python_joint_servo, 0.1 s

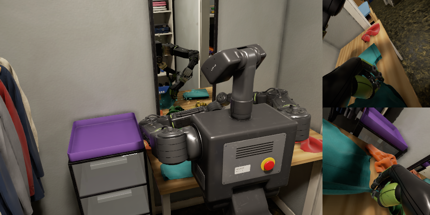R joints 84 31 -99 66 125 -46 -54, 590 -93 878, 3 10 -99, 31 95 11, 0, tips 16 42 123, 21 57 125, 4 57 125, -12 52 121, -28 54 109. L joints 74 7 -81 112 62 -67 24, 315 -152 931, 0 0 -100, -19 98 -1, 0, tips 15 -46 121, 27 -51 124, 3 -55 125, -13 -50 121, -27 -51 109. Torso joints 400. Base. Camera -602 375 1580, 90 -18 -40, -22 -97 -6
right.servo_j([1.473, 0.542, -1.726, 1.159, 2.180, -0.797, -0.942])
right.gripper.move(0.000)
right.move_thumb(0.016, 0.042, 0.123)
right.move_index(0.021, 0.057, 0.125)
right.move_middle(0.004, 0.057, 0.125)
right.move_ring(-0.012, 0.052, 0.121)
right.move_little(-0.028, 0.054, 0.109)
left.servo_j([1.284, 0.129, -1.421, 1.950, 1.080, -1.177, 0.422])
left.gripper.move(0.000)
left.move_thumb(0.015, -0.046, 0.121)
left.move_index(0.027, -0.051, 0.124)
left.move_middle(0.003, -0.055, 0.125)
left.move_ring(-0.013, -0.050, 0.121)
left.move_little(-0.027, -0.051, 0.109)
torso.move(0.400)
base.move(0.000, 0.000, 0.000)

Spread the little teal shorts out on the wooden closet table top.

right.servo_j([1.475, 0.542, -1.725, 1.162, 2.177, -0.798, -0.936])
right.move_thumb(0.017, 0.053, 0.118)
right.move_index(0.020, 0.047, 0.122)
right.move_middle(0.004, 0.054, 0.124)
left.servo_j([1.290, 0.135, -1.415, 1.955, 1.094, -1.183, 0.418])
left.move_thumb(0.020, -0.071, 0.107)
left.move_index(0.019, -0.037, 0.118)
left.move_middle(0.004, -0.045, 0.121)
